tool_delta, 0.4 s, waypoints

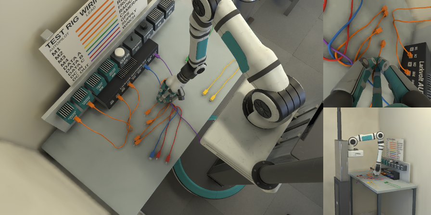R 18 1234 414, -62 66 -43, -58 -2 81, 5, tips 0 -11 149, 10 -4 151, 6 8 151, -6 9 152, -10 -4 151. Base. Camera 2126, 2 96 29, 100 -2 0

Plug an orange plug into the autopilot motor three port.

R502500499500500524548t500477498i522493495m515520495r486519495l477494495 B500499500
